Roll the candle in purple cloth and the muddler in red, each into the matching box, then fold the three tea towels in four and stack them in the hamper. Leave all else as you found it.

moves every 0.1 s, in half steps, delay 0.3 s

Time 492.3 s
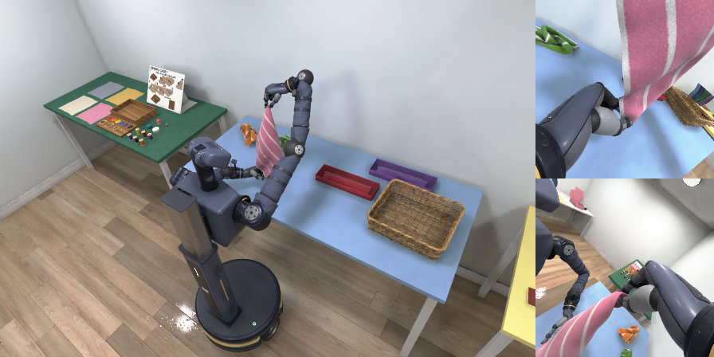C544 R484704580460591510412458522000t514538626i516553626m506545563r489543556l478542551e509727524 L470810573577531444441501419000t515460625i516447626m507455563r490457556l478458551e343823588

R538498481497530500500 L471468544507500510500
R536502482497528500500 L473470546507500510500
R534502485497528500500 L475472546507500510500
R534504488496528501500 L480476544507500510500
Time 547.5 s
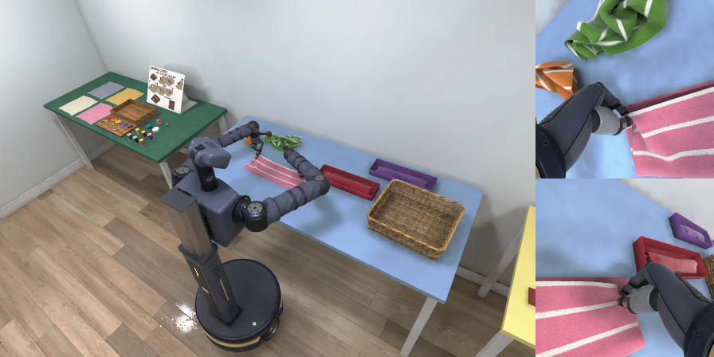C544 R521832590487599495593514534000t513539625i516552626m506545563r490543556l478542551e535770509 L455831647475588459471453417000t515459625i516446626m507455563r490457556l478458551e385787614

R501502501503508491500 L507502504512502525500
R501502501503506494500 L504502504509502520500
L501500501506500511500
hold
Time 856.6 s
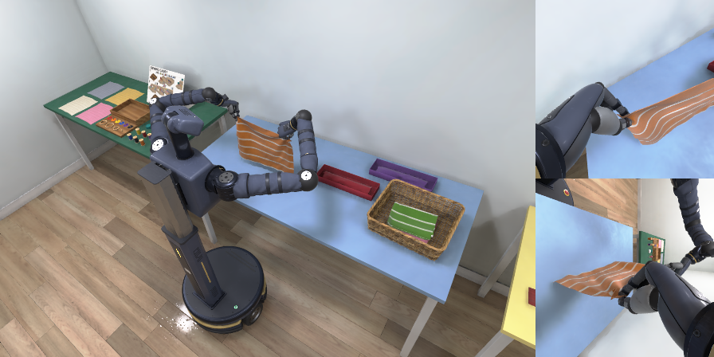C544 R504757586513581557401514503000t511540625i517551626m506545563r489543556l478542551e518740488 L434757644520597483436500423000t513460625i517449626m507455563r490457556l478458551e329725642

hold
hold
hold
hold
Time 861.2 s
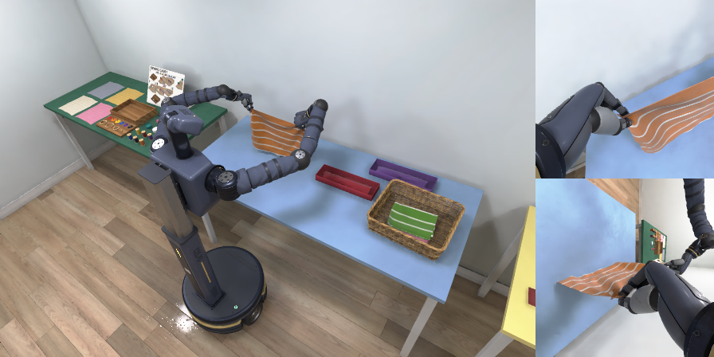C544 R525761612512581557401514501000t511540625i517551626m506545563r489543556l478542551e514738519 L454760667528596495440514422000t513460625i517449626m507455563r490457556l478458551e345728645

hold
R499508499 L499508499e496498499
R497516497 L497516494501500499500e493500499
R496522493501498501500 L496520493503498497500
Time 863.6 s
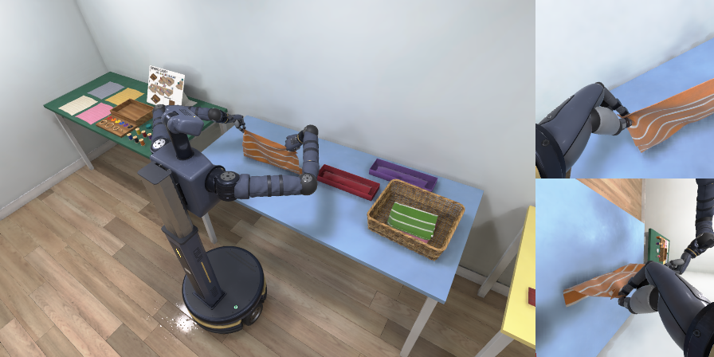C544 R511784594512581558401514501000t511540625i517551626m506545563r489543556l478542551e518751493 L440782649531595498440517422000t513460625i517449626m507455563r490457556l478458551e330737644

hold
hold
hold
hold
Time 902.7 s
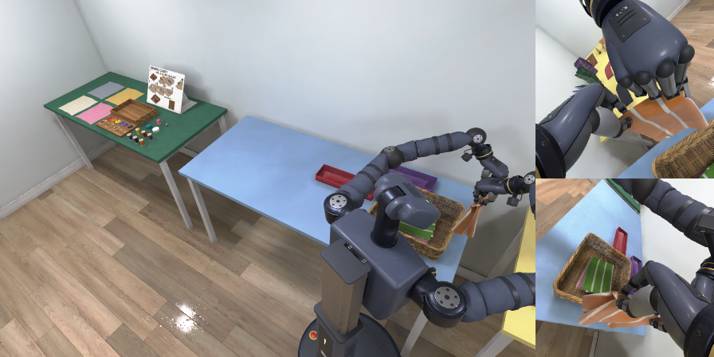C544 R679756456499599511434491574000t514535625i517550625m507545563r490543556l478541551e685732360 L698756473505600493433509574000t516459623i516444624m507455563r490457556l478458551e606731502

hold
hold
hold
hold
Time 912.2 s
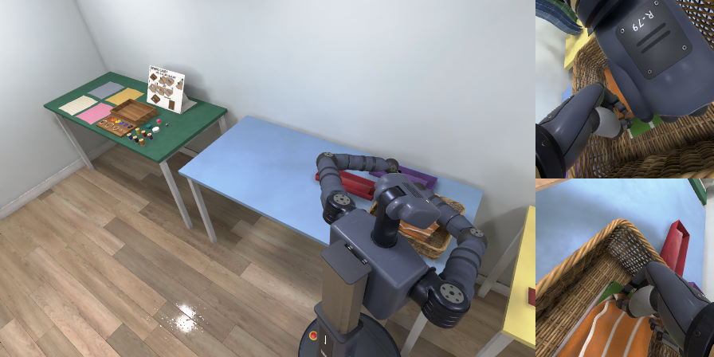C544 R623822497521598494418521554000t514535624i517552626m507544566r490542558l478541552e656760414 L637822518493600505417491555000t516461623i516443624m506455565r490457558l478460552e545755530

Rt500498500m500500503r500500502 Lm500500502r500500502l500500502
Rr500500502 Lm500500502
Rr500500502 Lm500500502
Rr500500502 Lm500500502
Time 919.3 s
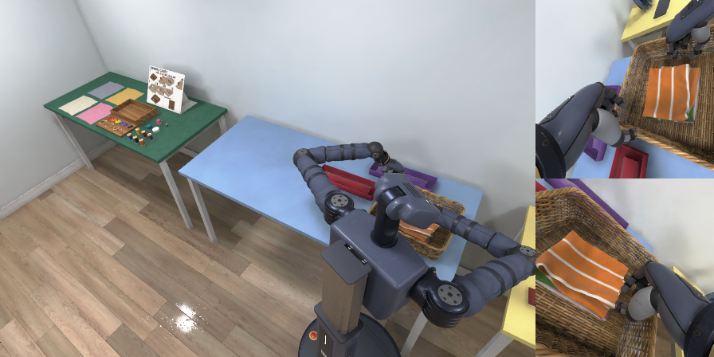C544 R651811474502600502560497580011t516529624i516566625m506544572r490540564l479539558e679749386 L622786522500600500400500495026t515481625i515425626m506456575r490460566l478461560e518744526

R499514499
hold
R500500500
hold
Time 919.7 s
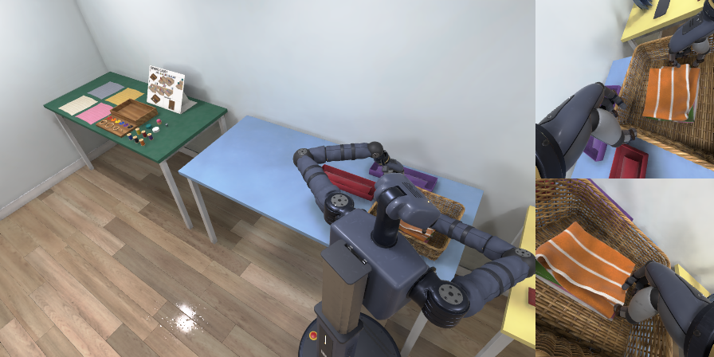C544 R651819475502600502560497580018t515524624i515570626m506543574r490540566l479539559e679753387 L622786522500600500400500495026t515481625i515425626m506456575r490460566l478461560e518743526

hold
R500506500
R500512500
R500520500
R499524499
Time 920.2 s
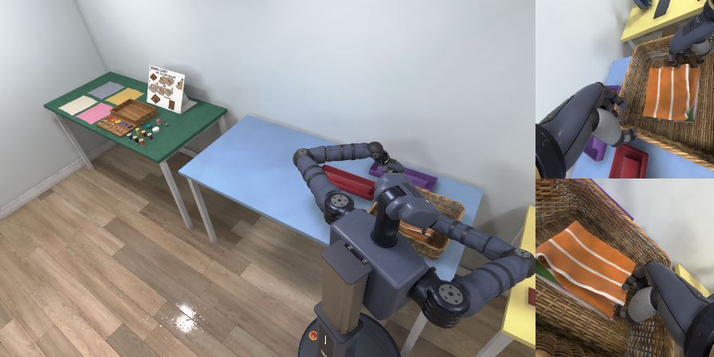C544 R651819475502600503560497580018t515524624i515570626m506543574r490540566l479539559e679754387 L622786522500600500400500495026t515481625i515425626m506456575r490460566l478461560e518743526

R499526499
R500524500503502500500
R501520499
R501516499
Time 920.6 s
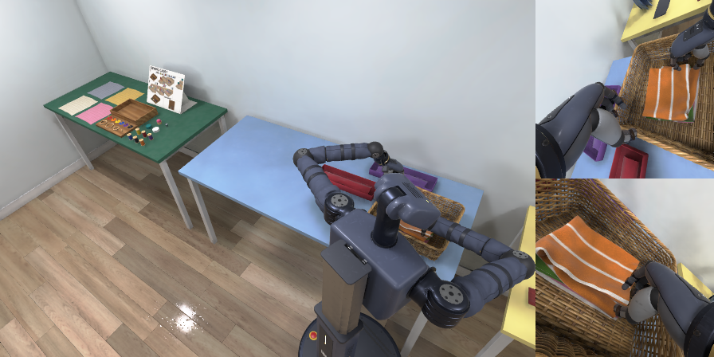C544 R651823475502600502560497580018t515524624i515570626m506543574r490540566l479539559e678757387 L622786522500600500400500495026t515481625i515425626m506456575r490460566l478461560e518743526

hold
hold
hold
hold
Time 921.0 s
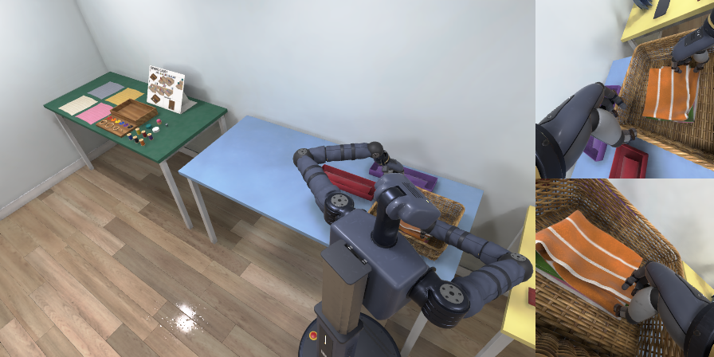C544 R651828475502600503561496579018t515524624i515570626m506543574r490540566l479539559e677760386 L622786522500600500400500495026t515481625i515425626m506456575r490460566l478461560e518743526

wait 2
R501498501
hold
R500500500
hold
Rt500504500i500494499
Rt500505500
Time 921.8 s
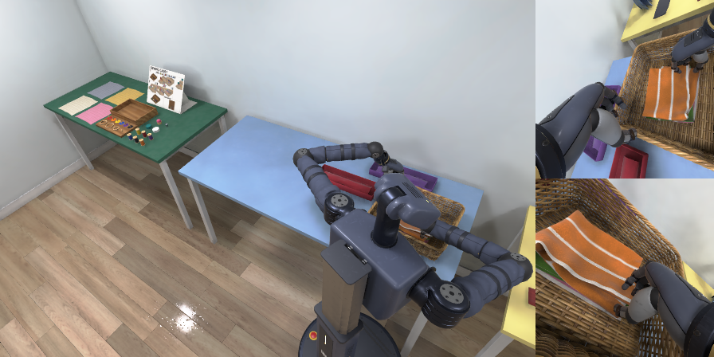C544 R651827475502600504561496579018t515524624i515570626m506543574r490540566l479539559e677760387 L622786522500600500400500495026t515481625i515425626m506456575r490460566l478461560e518743526

Rt500505500i500494500
Rt500504500i500496500
Rt500504500i500496500
Ri501495500
Rt500504500
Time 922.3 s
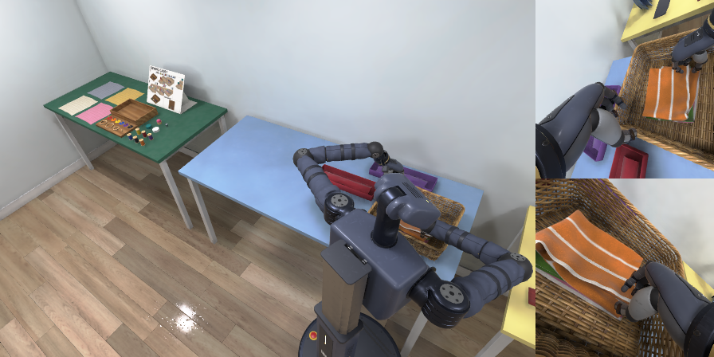C544 R651827475502600504561496579010t515529624i515564625m506543574r490540566l479539559e677760387 L622786522500600500400500495026t515481625i515425626m506456575r490460566l478461560e518743526

Rt500504500i501495500
Rt500504500i500495500
Rt500504500i500495500
Rt499504500i500495500
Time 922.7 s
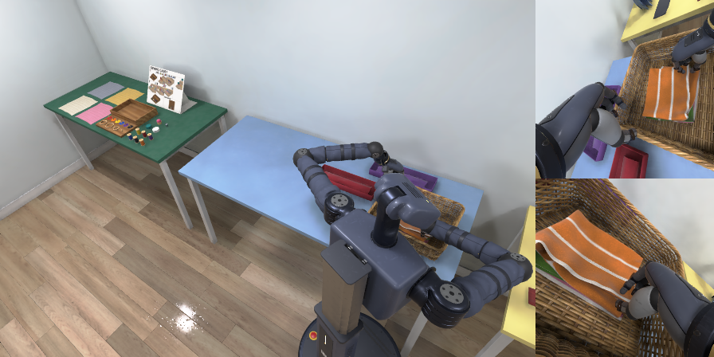C544 R651827475502600504561496579003t515533624i516559626m506543575r490540566l479539559e677760387 L622786522500600500400500495026t515481625i515425626m506456575r490460566l478461560e518743526

Rt500504500i501495499
Rt500504500i501494499
Rt500505500i501494498
Rt500507500
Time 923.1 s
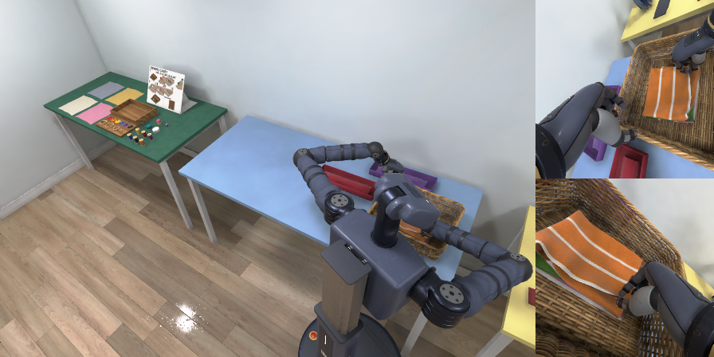C544 R651827475502600504561496579000t515538624i516554626m506543575r490540566l479539559e677760387 L622786522500600500400500495026t515481625i515425626m506456575r490460566l478461560e518743526

Rt500506499i500497499
Rt501509497i501492498m500500499r500500499l500500499
Rt501513495i502486496m500500497r500500497l501500497
Rt502514495i503485495
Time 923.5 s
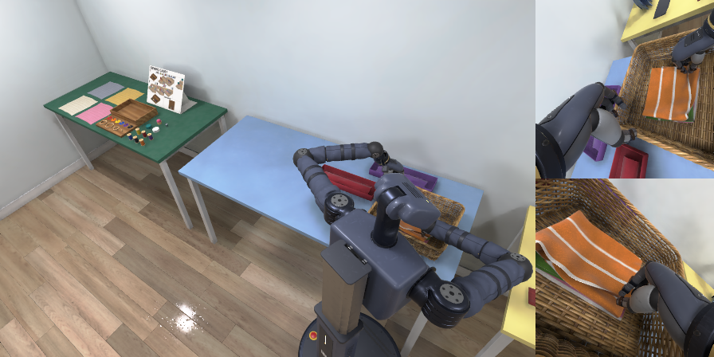C544 R651827475502600504561496579000t515538626i516554626m506543575r490540566l479539559e677760387 L622786522500600500400500495026t515481625i515425626m506456575r490460566l478461560e518743526

Rt502515495m500500497r500500497l501501497
Rm500500497r500500497
Rm500500497l500500498
Rm500500497r500500497l500500498
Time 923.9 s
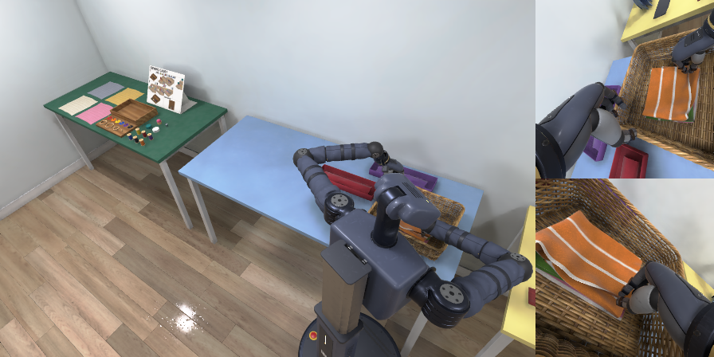C544 R651827475502600504561496579000t515537626i517552626m506544572r490540563l479539557e677760387 L622786522500600500400500495026t515481625i515425626m506456575r490460566l478461560e518743526

Rm500500497l500500498
R499496499497500500500m500500497r500501497l500501498
R497494497496502501500m500500497l500501498
R494492497494504503500m500500497e500488506
R493492496493504504500m500501498r500501499l500501499e500488506
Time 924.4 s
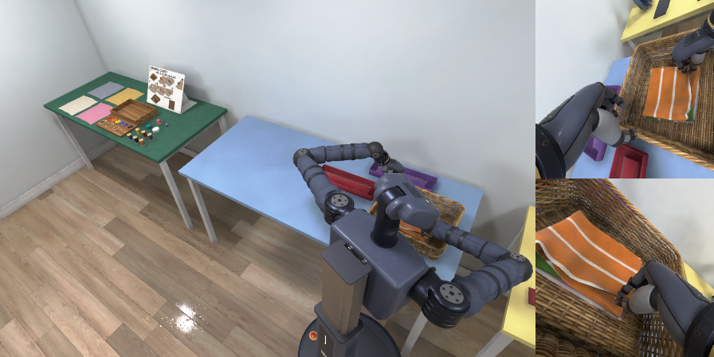C544 R651827475502600504561496579000t516537626i518552626m506544567r490540559l479540554e677760387 L622786522500600500400500495026t515481625i515425626m506456575r490460566l478461560e518743526

R493494493493504504500m500501498l500501499e499490507
R491496495494506506500m500501499r499501499
R490498493494508506500r499501499
R490500493494508506500r500502499
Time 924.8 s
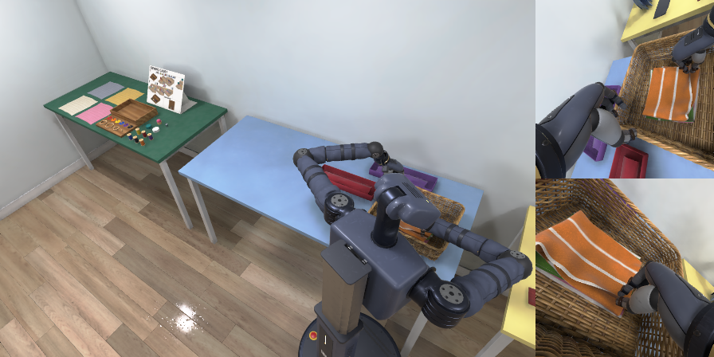C544 R650826474500600499563500578000t516537626i518552626m506544564r490541557l478541552e677758388 L622786522500600500400500495026t515481625i515425626m506456575r490460566l478461560e518743526

R489500495496506504500
R490500493494506503500
R491502495494506503500
R493502496497504503500
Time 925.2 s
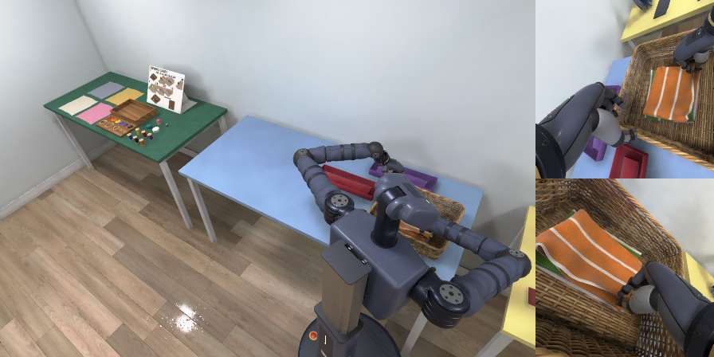C544 R648826472496600496566506575000t516537626i518552626m506545563r490542556l478542551e677758389 L622786522500600500400500495026t515481625i515425626m506456575r490460566l478461560e518744526

R494500497499502501500
hold
hold
hold
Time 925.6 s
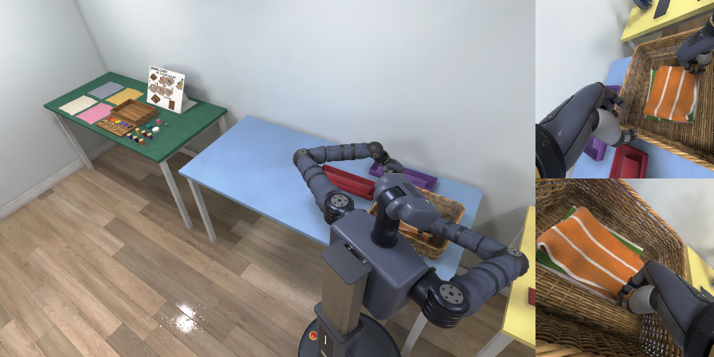C544 R646826471493599493569510572000t516537626i518552626m506545563r490543556l478542551e676758390 L622786522500600500400500495026t515481625i515425626m506456575r490460566l478461560e518744526

R504500501
R506502503
R506502503
R503502503
R501502501
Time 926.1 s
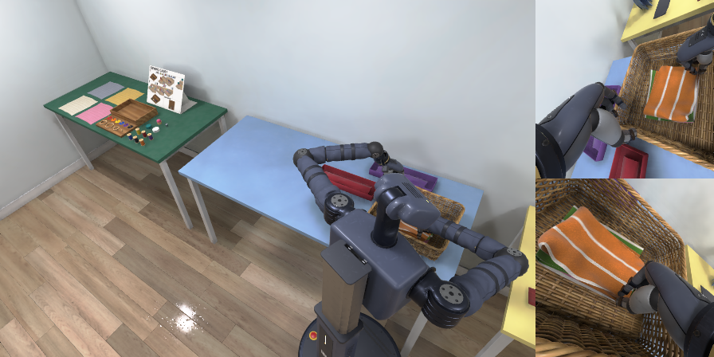C544 R646826471493599492569510571000t516537626i518552626m506545563r490543556l478542551e676758391 L622786522500600500400500495026t515481625i515425626m506456575r490460566l478461560e518744526

hold
hold
hold
Rt500514495i500489496m500500501r499500501l500500501
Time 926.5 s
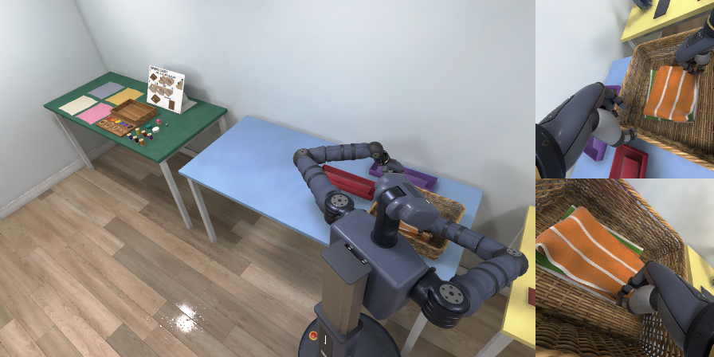C544 R647826472493599492569510571000t516537626i518552626m506545563r490543556l478542551e676759391 L622786522500600500400500495026t515481625i515425626m506456575r490460566l478461560e518744526

Rt500505497i499499498m500499505r499499502
Rt500495499i498510500m500499509r500498505l501498504
Rt500491499i498514499m500501507r500498508l501497507
Rt500489500i498513500m500500503
Rt500494500i499507500m500500502r500499505
Rr500500502l500500502
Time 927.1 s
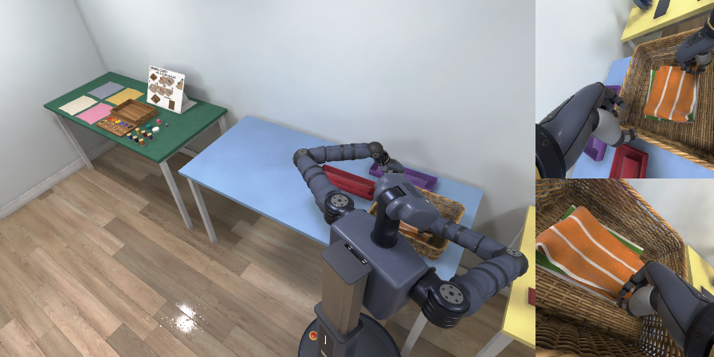C544 R647826472493599492569510571000t515536624i517557625m506544570r490541560l478540554e676759391 L622786522500600500400500495026t515481625i515425626m506456575r490460566l478461560e518744526

Ri500500501m500500502r500500501
Ri500499500
R500498500i500499500m500500501
R500496500
R500492500
hold
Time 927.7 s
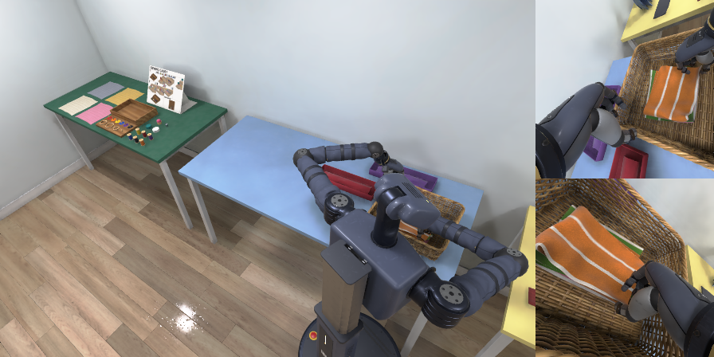C544 R647826472493599492569510571013t515528624i515566626m507544573r490540566l478539560e676759391 L622786522500600500400500495026t515481625i515425626m506456575r490460566l478461560e518744526

hold
hold
R500490500500502503500
R500480500
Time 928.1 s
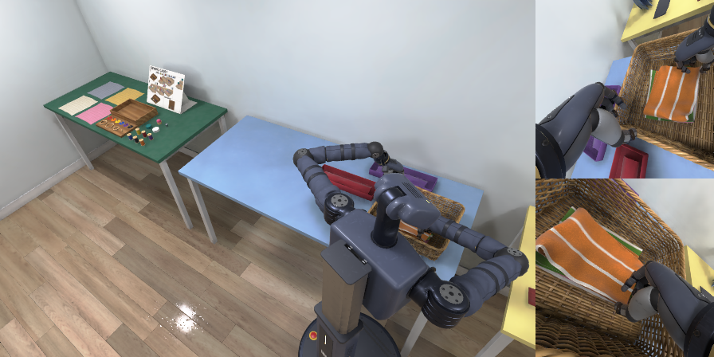C544 R647825472493599492569510571012t515528624i515566626m507544574r490540566l478539560e676758391 L622786522500600500400500495026t515481625i515425626m506456575r490460566l478461560e518744526

R501472499500500500500
R501468499
R500464500e506474497
R500460500e506472497
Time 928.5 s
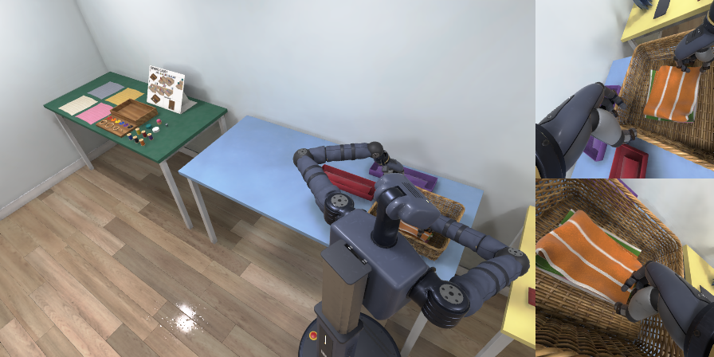C544 R647823472492599493570511571012t515528624i515566626m507544574r490540566l478539560e676757390 L622786522500600500400500495026t515481625i515425626m506456575r490460566l478461560e518744526

R503458497501496499500e507474493
R504458493503492497500e508476489
R507454490504490499500e512476479
R510452487504490499500e514472474
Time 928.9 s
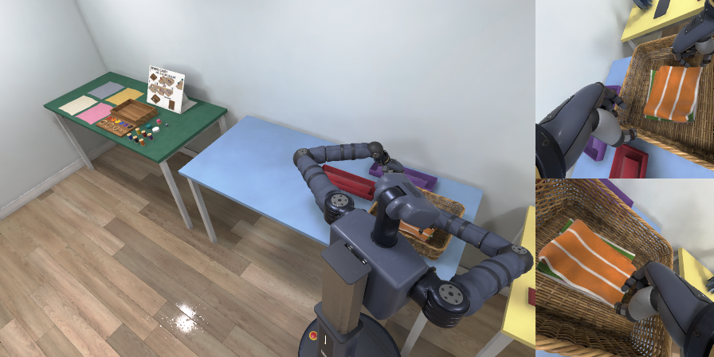C544 R647816472492599493570511571012t515528624i515566626m507544574r490540566l478539560e677752390 L622786522500600500400500495026t515481625i515425626m506456575r490460566l478461560e518743526

R511454486503490497500
R511456486503488497500
R511456486503490497500
R510456484503490497500
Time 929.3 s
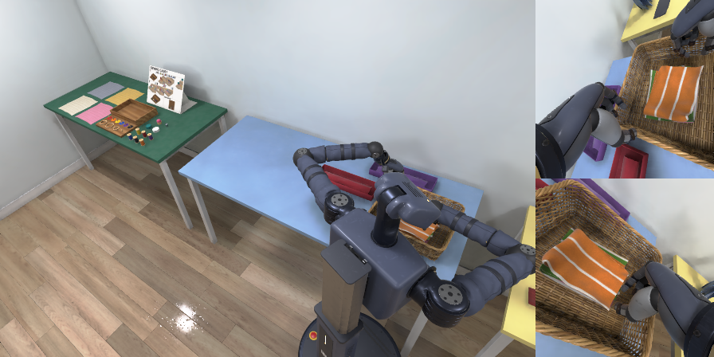C544 R648806470494600495565507576012t515528624i515566626m507544574r490540566l478539560e679747386 L622786522500600500400500495026t515481625i515425626m506456575r490460566l478461560e518743526

R508458486504490499500
R507462487504492499500
R507464487503494497500
R505468489501494499500
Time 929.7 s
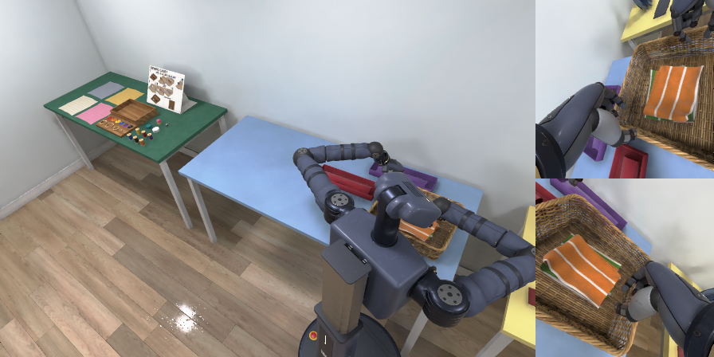C544 R651796467497600497559504581012t515528624i515566626m507544574r490540566l478539560e682742380 L622786522500600500400500495026t515481625i515425626m506456575r490460566l478461560e518743526

R505474491501494499500
R504480493501494499500e503484486
R503488494
hold
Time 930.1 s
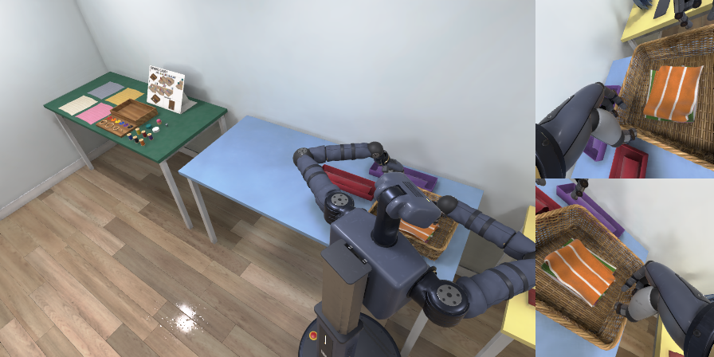C544 R652789464499600499555501584012t515528624i515566626m507544574r490540566l478539560e683738375 L622786522500600500400500495026t515481625i515425626m506456575r490460566l478461560e518743526

hold
hold
hold
hold
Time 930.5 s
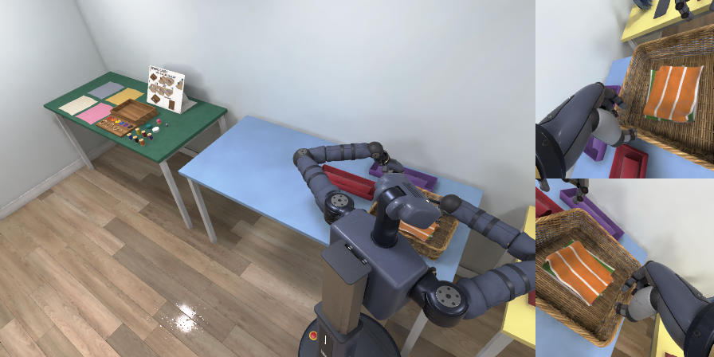C544 R653786463499600500552500585012t515528624i515566626m507544574r490540566l478539560e684736373 L622786522500600500400500495026t515481625i515425626m506456575r490460566l478461560e518743526

R504492490500504500500t500492500i500508500 L490492499500496500500t500508500i500493500
R511484480500508500500t500484500i500517500 L483484498500492500500t500516500i500484500
R518476467500510500500t500477500i500523500 L474476495500488500500t500523500i500478500
R520470459500512500500t500474500i500525500 L469470495500484500500t500523498i500480498
R523464453500514500500t500476499i500521499 L465464494500482500500i500486498
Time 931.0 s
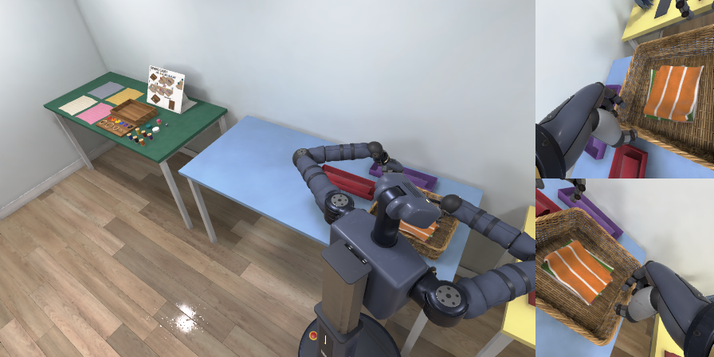C544 R654785462499600500554501584019t515523625i515570626m507544574r490540566l478539560e684736373 L621785522500600500400500493032t515486625i515420626m506456575r490460566l478461560e518743526

R527462449500516500500t500484498i500515498 L462460494500480500500
R529460447500518500500e502472449 L457458495500478500500
R530458446500518500500 L456458494500478500500t500501500
R529460444500518500500 L457460492500480500500
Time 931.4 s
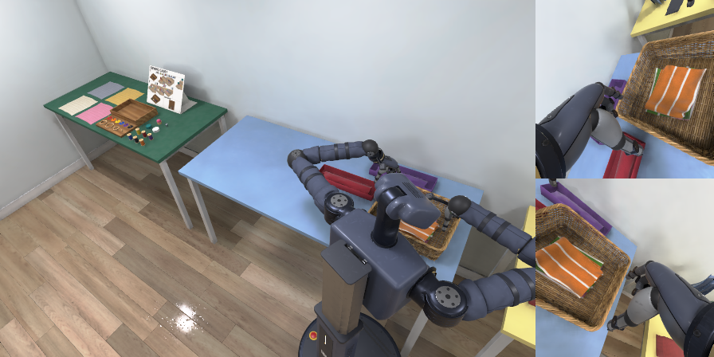C544 R658778453499600500562500579066t515492624i515601625m507544574r490540566l478539560e685733365 L614778521500600500402500481070t515511623i515396624m506456575r490460566l478461560e512742524

R527462446499518499500 L459462494499480501500
R526462453499516499500 L463464495499482501500
R523468459499514501500 L467468496500484500500
R518474467499512501500 L473474496500486500500
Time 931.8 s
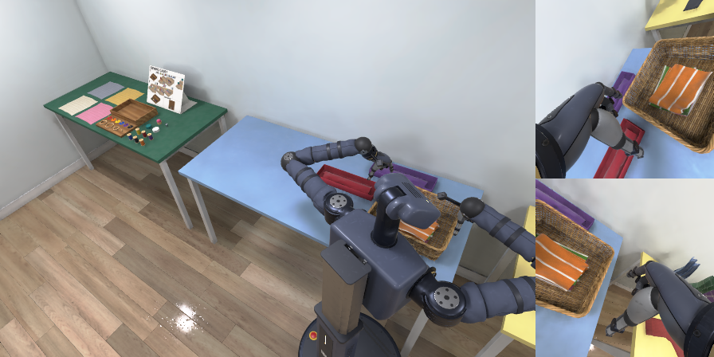C544 R664770441500600501572500570071t515488623i515604624m507544574r490540566l478539560e685728353 L605770519501600500406501466072t515512623i515395624m506456575r490460566l478461560e505742520

R514480474500508500500 L480480498500490500500
R508490486499504499500 L490490499499494501500
hold
L500500500
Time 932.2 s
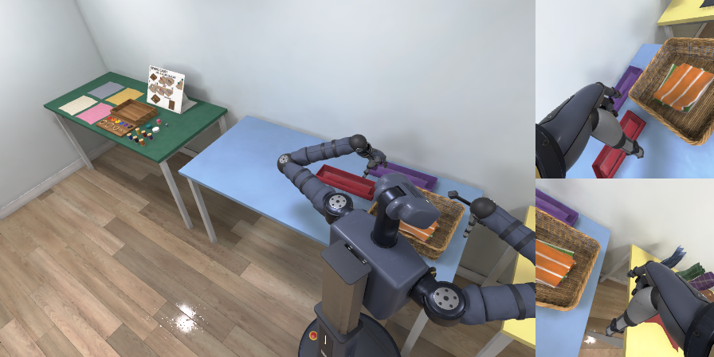C544 R668763433499600501578500562071t515488623i515604624m507544574r490540566l478539560e684726345 L598763518501600500411501455072t515512623i515395624m506456575r490460566l478461560e500742518

L500500500
hold
hold
hold
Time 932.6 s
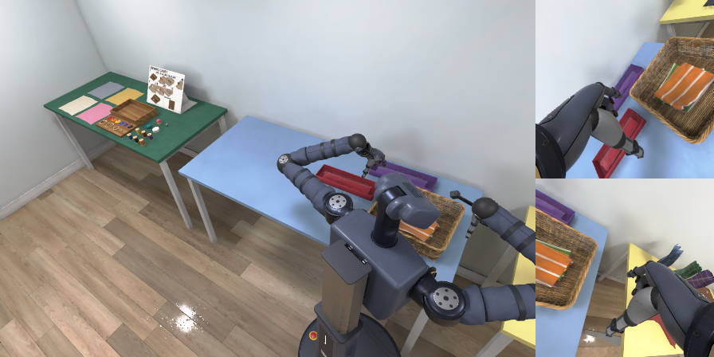C544 R669762432500600500579500561071t515488623i515604624m507544574r490540566l478539560e684725343 L597762518500600500411500454072t515512623i515395624m506456575r490460566l478461560e500742518

hold
hold
hold
hold
